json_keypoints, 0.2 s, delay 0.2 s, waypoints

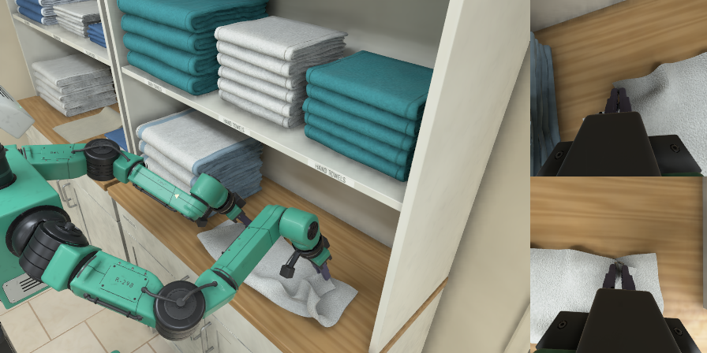R 580 -438 37, 42 -3 -91, -6 -100 0, 10. L 592 -156 19, 58 -8 -81, -21 -98 -5, 3. Camera -37 -865 810, 58 60 -55, 72 -69 0
{"right": {"points": [529.7, -435.2, 146.1, 581.3, -423.6, 37.4, 579.5, -453.2, 37.5]}, "left": {"points": [522.2, -145.9, 115.8, 589.6, -166.9, 18.1, 594.3, -144.6, 19.3]}}

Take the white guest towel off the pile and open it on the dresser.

{"right": {"points": [530.5, -455.1, 181.1, 581.9, -440.3, 73.0, 584.1, -464.9, 73.5]}, "left": {"points": [523.0, -145.9, 115.4, 589.5, -168.3, 17.2, 594.6, -144.2, 18.3]}}
